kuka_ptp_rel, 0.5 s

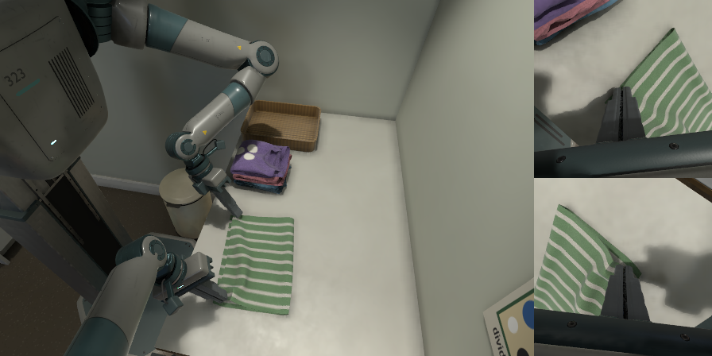R joints 70 42 -122 133 -164 70 -5, 448 -161 20, 44 15 -89, -78 -43 -46, 2. L joints 66 27 -121 135 15 -90 4, 422 87 27, 50 -9 -86, 76 -43 49, 2. Torso joints 779. Base. Camera 623 -424 772, -14 66 -74, 98 19 -1

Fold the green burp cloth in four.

R: PTP_REL {A1 -0.94, A2 0.52, A3 0.85, A4 0.76, A5 -0.17, A6 0.83, A7 -0.52}
R: GRIP(16.8)
L: PTP_REL {A1 -0.15, A2 -0.26, A3 0.02, A4 -0.03, A5 0.01, A6 -0.33, A7 0.12}
L: GRIP(16.8)
